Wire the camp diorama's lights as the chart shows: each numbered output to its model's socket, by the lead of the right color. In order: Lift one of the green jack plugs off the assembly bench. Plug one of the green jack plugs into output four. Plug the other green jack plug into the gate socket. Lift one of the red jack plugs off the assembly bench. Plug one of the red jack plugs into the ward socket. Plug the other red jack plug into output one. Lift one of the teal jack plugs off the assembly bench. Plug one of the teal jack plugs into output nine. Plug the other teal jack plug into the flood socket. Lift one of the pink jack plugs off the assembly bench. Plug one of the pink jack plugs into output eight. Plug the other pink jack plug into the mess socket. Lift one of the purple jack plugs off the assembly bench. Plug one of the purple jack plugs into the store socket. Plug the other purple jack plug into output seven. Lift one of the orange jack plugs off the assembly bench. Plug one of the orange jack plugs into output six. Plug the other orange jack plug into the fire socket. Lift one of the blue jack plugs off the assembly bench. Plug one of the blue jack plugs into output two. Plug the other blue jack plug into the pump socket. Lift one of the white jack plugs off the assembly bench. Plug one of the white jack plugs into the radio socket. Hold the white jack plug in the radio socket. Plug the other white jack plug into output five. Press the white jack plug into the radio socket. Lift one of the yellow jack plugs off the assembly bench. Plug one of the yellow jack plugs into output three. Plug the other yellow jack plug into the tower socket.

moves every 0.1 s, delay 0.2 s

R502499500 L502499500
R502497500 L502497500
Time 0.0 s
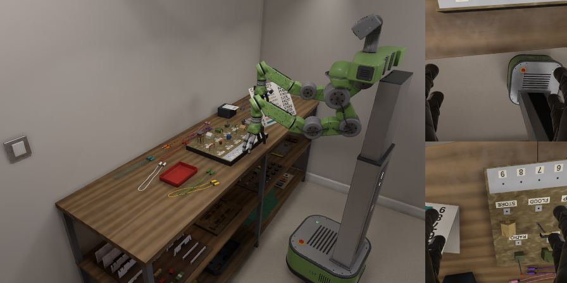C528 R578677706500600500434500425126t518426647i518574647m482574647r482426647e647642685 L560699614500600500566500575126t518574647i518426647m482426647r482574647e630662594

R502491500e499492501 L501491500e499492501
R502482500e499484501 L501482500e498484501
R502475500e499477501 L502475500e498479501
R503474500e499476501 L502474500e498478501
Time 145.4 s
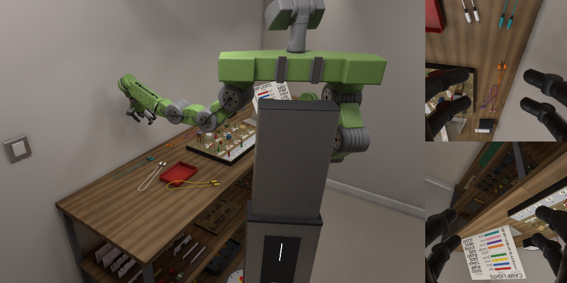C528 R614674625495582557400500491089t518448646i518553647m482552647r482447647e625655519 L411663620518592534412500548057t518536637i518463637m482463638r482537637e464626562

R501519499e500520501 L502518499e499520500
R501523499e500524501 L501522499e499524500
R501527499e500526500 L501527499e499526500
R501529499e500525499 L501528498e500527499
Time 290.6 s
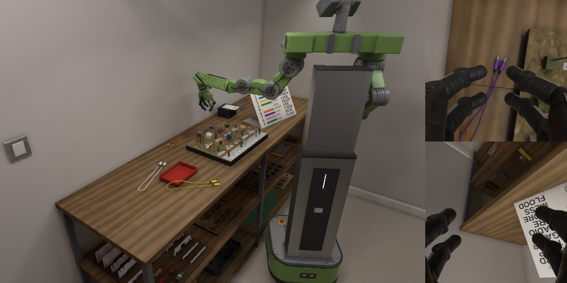C528 R693675744494582557400500490090t518447647i518553647m482553647r482447647e706658640 L494688734520592534587499451021t519519646i518482646m482482646r482519646e550630676

hold
L500500499
R500504499e500504501 L500504499e499507501
R500511499e500512501 L500510499e500515501
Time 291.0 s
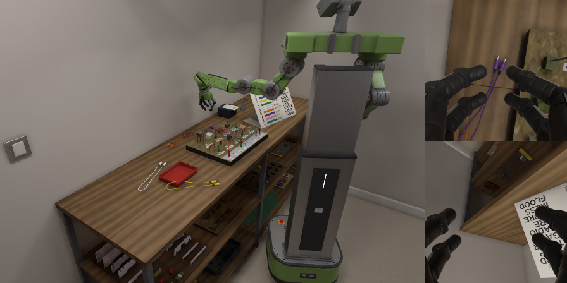C528 R693675744494582557400500490090t518447647i518553647m482553647r482447647e706658640 L494688734520592534588499452021t519519646i518482646m482482646r482519646e550630676

R501519499e500520501 L501518499e500521500
R502524499e500524500 L501523499e500524500
R502527499e500525499 L502527499e500525500
R501527499e500524499 L501526499e500525500
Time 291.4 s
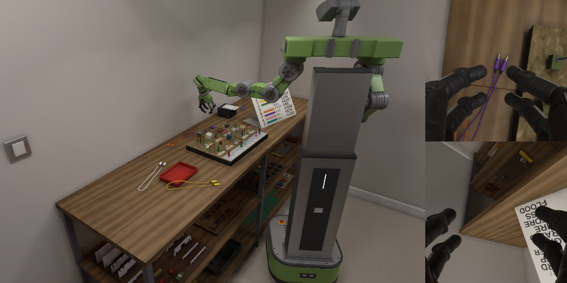C528 R693681744494582557400500490090t518447647i518553647m482553647r482447647e706663640 L494694734520592534588500452021t519519646i518482646m482482646r482519646e550635676

R501524499e500523500 L501523499e500524500
R501522498e500523500 L501521498e500523500
R501520498e500523501 L501520498e500522500
R501517499e500521503 L501516499e499520501
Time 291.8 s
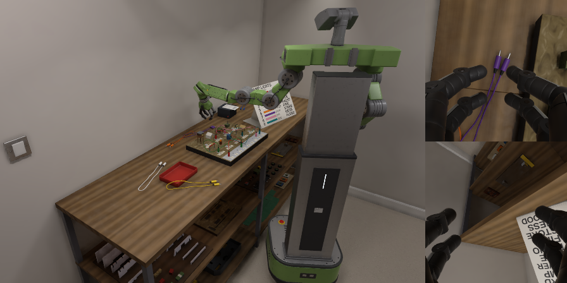C528 R693693744494582557400500490090t518447647i518553647m482553647r482447647e706674639 L494706734520592534587500452021t519519646i518482646m482482646r482519646e550646676

R501509500e500513503 L501508499e499512501
hold
hold
R501500498
